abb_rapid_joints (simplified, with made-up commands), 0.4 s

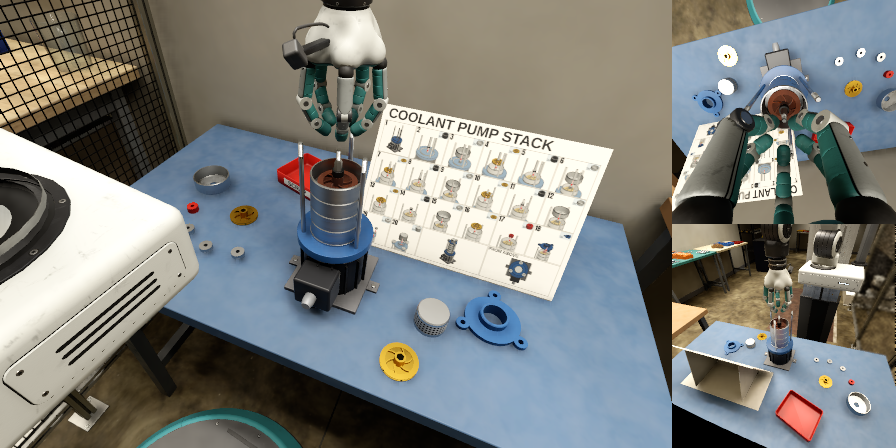R joints 13 10 126 0 44 -43, 460 -89 339, 0 0 -100, 86 51 0, 30, tips 0 -23 147, 21 -7 146, 13 18 146, -14 18 146, -21 -7 146. Torso joints 804. Base. Camera 34 -304 584, 66 33 -68, 48 -88 3
MoveAbsJ [12.7,9.7,125.9,0.2,44.3,-43.5], v10, fine, tool0;
g_MoveTo 29.6;
Set_thumb [0.0,-23.0,146.7];
Set_index [21.2,-7.0,146.5];
Set_middle [13.4,18.4,146.3];
Set_ring [-13.7,18.0,146.3];
Set_little [-21.2,-7.3,146.4];
Set_torso [804.5];
Set_base [0.0,0.0,0.0];

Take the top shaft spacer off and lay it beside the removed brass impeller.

MoveAbsJ [12.6,10.4,126.2,0.0,43.3,-43.3], v10, fine, tool0;
g_MoveTo 29.8;
Set_thumb [0.0,-23.2,146.9];
Set_index [21.5,-7.2,146.6];
Set_middle [13.7,18.6,146.5];
Set_ring [-14.0,18.2,146.4];
Set_little [-21.5,-7.4,146.5];
Set_base [-0.1,-0.2,0.0];
